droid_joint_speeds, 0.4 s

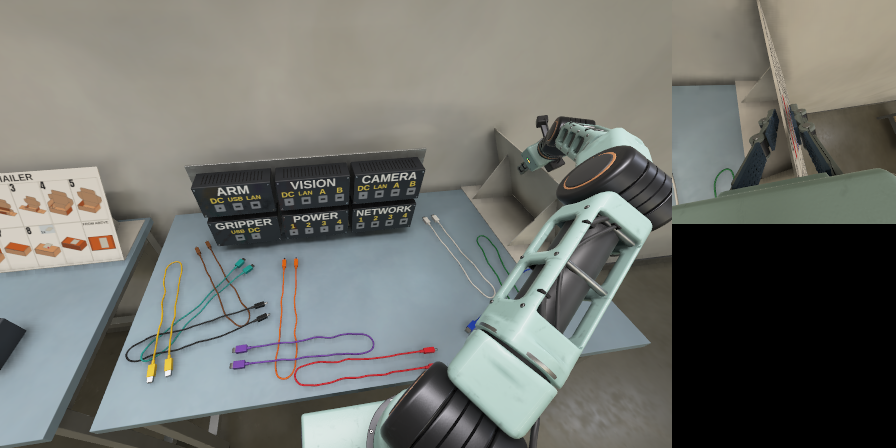R joints 57 62 29 50 -29 29 -41, 659 -591 232, 56 -41 -72, -1 -87 50, 23. Torso joints 437. Base. Head -8 45. Camera 1 124 726, 70 -10 -71, -14 -99 0

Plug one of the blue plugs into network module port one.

[-0.02, -0.23, -0.03, 0.18, 0.02, 0.04, 0.10, 0.70, 0.000, 0.000, 0.000, 0.000, 0.00, 0.00]
